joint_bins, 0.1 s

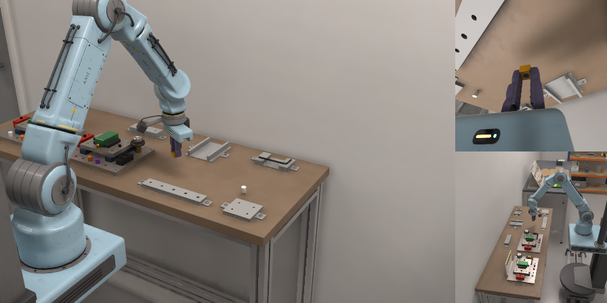R joints -3 31 -7 113 -4 42 9, 521 -18 75, -1 0 -100, 48 88 0, 14. Torso joints 529. Base. Camera -610 -850 743, 78 45 -43, 50 -87 0

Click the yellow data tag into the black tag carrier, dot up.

121 127 131 130 125 127 127 0 128 128 128 128
